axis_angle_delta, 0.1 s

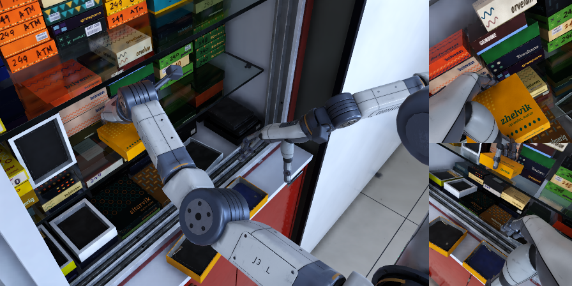R 435 -109 185, 5 34 -94, 96 25 14, 96, tips 15 -12 123, 21 106 124, 4 106 125, -13 107 122, -28 104 102. L 695 50 259, 8 -22 -97, -100 2 -8, 96, tips 15 11 123, 21 -109 122, 4 -107 124, -13 -106 121, -29 -105 102. Camera 98 424 864, 49 -53 -69, -74 -68 -1

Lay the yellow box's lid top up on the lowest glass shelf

right position: 0.0 0.0 0.0; rotation: 0.95 0.23 0.19 0.1; thumb: 0.0 0.0 0.0; index: 0.0 0.0 0.0; middle: 0.0 0.0 0.0; ring: 0.0 0.0 0.0; little: 0.0 0.0 0.0
left position: 0.5 0.1 -1.3; rotation: 0.46 -0.53 0.71 0.8; gripper: 8.8; thumb: -0.3 -1.1 0.1; index: 0.0 0.8 0.2; middle: 0.1 0.4 0.1; ring: 0.1 0.5 0.2; little: 0.1 0.1 0.1
